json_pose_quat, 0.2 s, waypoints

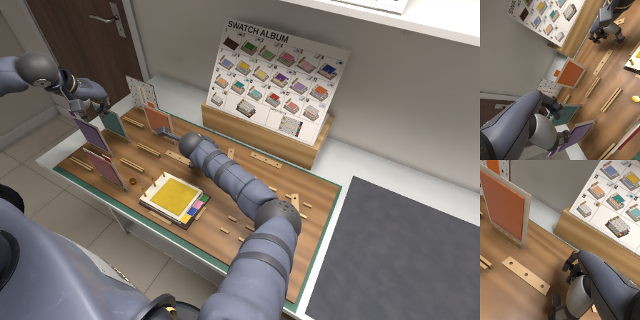R 569 162 42, -2 21 -98, 99 13 1, 30, tips 15 16 107, 16 78 108, 6 44 74, -10 40 66, -22 39 59. L 433 418 220, -6 35 -94, -98 17 13, 27, tips 15 -26 125, 24 -67 125, 7 -68 125, -10 -40 66, -21 -39 60. Base. Camera 92 -241 748, 58 29 -76, 48 -87 3
{"right": {"position": [0.569, 0.162, 0.042], "rotation": [0.079, -0.654, -0.748, -0.073], "gripper": 0.030, "thumb": [0.015, 0.016, 0.107], "index": [0.016, 0.078, 0.108], "middle": [0.006, 0.044, 0.074], "ring": [-0.010, 0.040, 0.066], "little": [-0.022, 0.039, 0.059]}, "left": {"position": [0.433, 0.418, 0.220], "rotation": [0.086, -0.626, 0.759, 0.156], "gripper": 0.027, "thumb": [0.015, -0.026, 0.125], "index": [0.024, -0.067, 0.125], "middle": [0.007, -0.068, 0.125], "ring": [-0.010, -0.040, 0.066], "little": [-0.021, -0.039, 0.060]}, "base": [0.000, 0.000, 0.000]}

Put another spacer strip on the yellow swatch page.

{"right": {"position": [0.558, 0.202, 0.035], "rotation": [0.079, -0.686, -0.720, -0.077], "thumb": [0.015, 0.016, 0.108], "middle": [0.006, 0.043, 0.073], "little": [-0.021, 0.039, 0.059]}, "left": {"position": [0.432, 0.463, 0.211], "rotation": [0.078, -0.681, 0.722, 0.088], "little": [-0.021, -0.039, 0.059]}, "base": [0.000, 0.000, 0.001]}
